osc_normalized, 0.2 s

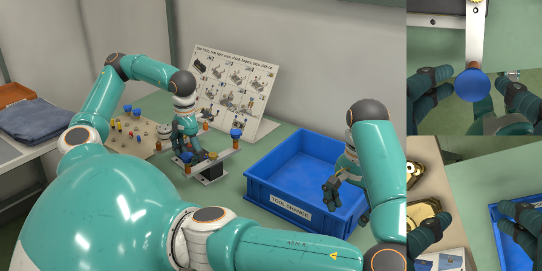R 368 -380 183, 0 0 -100, 15 99 0, 51, tips 0 -34 145, 12 34 147, -12 34 147. L 343 104 131, 0 2 -100, -14 -99 -2, 46, tips 0 32 145, 12 -31 146, -12 -31 146. Camera -286 -602 774, 60 61 -52, 69 -72 -4

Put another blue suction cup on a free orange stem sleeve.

[0.000, 0.000, 0.000, 0.000, 0.000, 0.000, 0.20, 0.000, 0.000, 0.000, 0.000, 0.000, 0.000, 0.000, 0.000, 0.000, 0.018, 0.065, 0.199, 0.001, -0.004, 0.081, 0.27, 0.000, 0.000, 0.000, 0.000, 0.000, 0.000, 0.000, 0.000, 0.000]
